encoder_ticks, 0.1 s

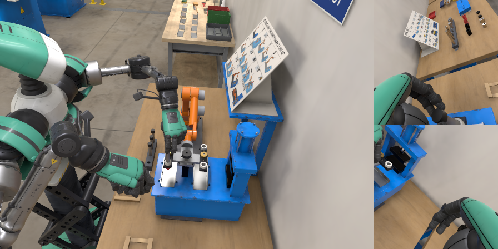R joints 62 70 -15 119 84 -102 26, 399 -305 473, 1 0 -100, 98 20 1, 37, tips 15 21 124, 24 73 125, 7 73 126, -10 40 66, -21 39 60. L joints 93 27 -73 94 94 -69 -1, 465 -55 375, -2 -3 -100, -37 93 -2, 14, tips 15 -31 124, 24 -60 126, 6 -59 125, -10 -43 56, -22 -42 51. Torso joints 338. Base. Camera 529 -671 1005, -1 77 -64, 100 6 6
2751,2850,1877,3407,3003,886,2347,37,15,21,124,24,73,125,7,73,126,-10,40,66,-21,39,60,3101,2360,1218,3118,3115,1265,2039,14,15,-31,124,24,-60,126,6,-59,125,-10,-43,56,-22,-42,51,338,0,0,2048

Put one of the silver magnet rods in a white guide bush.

2742,2855,1880,3410,3005,891,2347,37,15,20,124,24,73,125,7,74,125,-10,40,66,-21,39,59,3061,2379,1182,3146,3083,1317,2037,0,17,-45,120,22,-51,123,5,-54,123,-10,-43,56,-21,-42,51,340,0,0,2048
